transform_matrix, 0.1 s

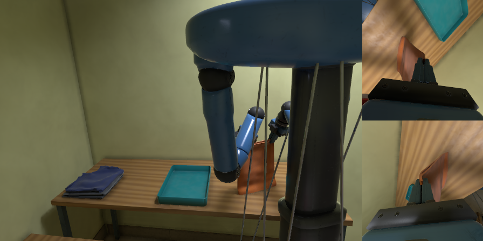R 444 -219 288, 46 12 -88, -86 -19 -47, 7. L 399 -22 291, 47 9 -88, 85 21 47, 5. Base. Camera -632 461 746, 95 -16 -25, -18 -98 -7
right matrix: 0.229 -0.859 0.458 0.444 -0.973 -0.193 0.124 -0.219 -0.018 -0.474 -0.880 0.288; gripper: 0.007
left matrix: -0.230 0.855 0.465 0.399 0.973 0.211 0.094 -0.022 -0.018 0.474 -0.880 0.291; gripper: 0.005
base: 0.000 0.000 0.000

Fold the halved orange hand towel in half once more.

right matrix: 0.229 -0.868 0.441 0.457 -0.973 -0.198 0.115 -0.215 -0.012 -0.456 -0.890 0.281; gripper: 0.001
left matrix: -0.230 0.864 0.448 0.411 0.973 0.211 0.093 -0.019 -0.014 0.457 -0.889 0.283; gripper: 0.000
